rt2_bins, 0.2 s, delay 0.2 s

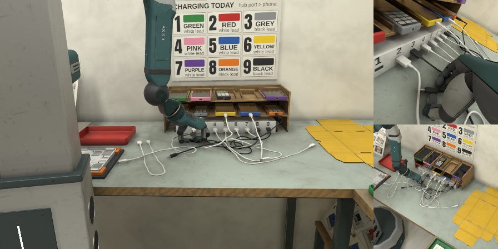R 231 -425 816, 31 -2 -95, -7 -100 0, 12, tips 17 27 106, 18 64 107, 7 43 74. Base. Camera -742 -263 1178, 95 -14 -29, -15 -99 -3

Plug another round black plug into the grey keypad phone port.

0 131 129 128 128 121 122 232 129 131 127 128 128 128 128 128 128 128 128 128
